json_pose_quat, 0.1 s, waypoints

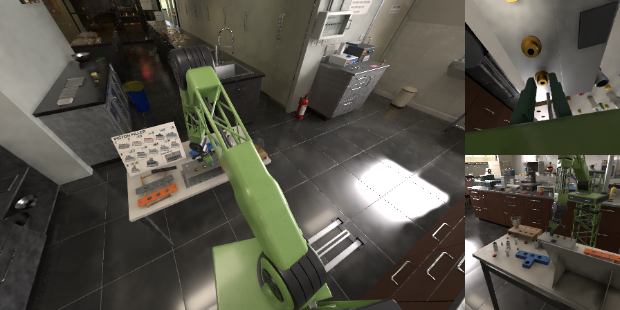R 763 187 86, 7 -25 -97, 96 28 0, 25. Base. Camera 19 179 938, 68 -13 -72, -19 -98 0
{"arm": {"position": [0.763, 0.187, 0.086], "rotation": [0.103, 0.596, 0.792, -0.078], "gripper": 0.025}, "base": [0.000, 0.000, 0.000]}

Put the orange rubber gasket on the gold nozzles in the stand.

{"arm": {"position": [0.765, 0.186, 0.112], "rotation": [0.104, 0.596, 0.792, -0.078]}}
